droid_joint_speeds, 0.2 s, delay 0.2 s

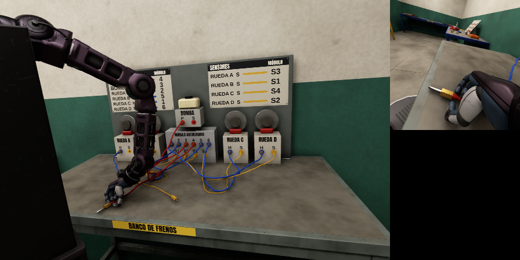R joints 147 119 121 78 -133 -38 -159, 50 -281 0, -8 44 -90, 98 19 0, 11, tips 15 23 91, 14 56 91, 5 37 62, -8 34 56, -18 33 50. Torso joints 937. Base. Camera -701 -34 423, 72 -66 -22, -68 -73 -7

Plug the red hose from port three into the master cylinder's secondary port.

[0.00, -0.01, 0.00, 0.03, 0.01, 0.05, -0.03, 0.87, 0.000, 0.000, 0.000, 0.000, 0.000, 0.000, 0.000, 0.000, 0.000, 0.000, 0.000, 0.000, 0.000, 0.000, 0.000, 0.000, 0.000, 0.000, 0.00]
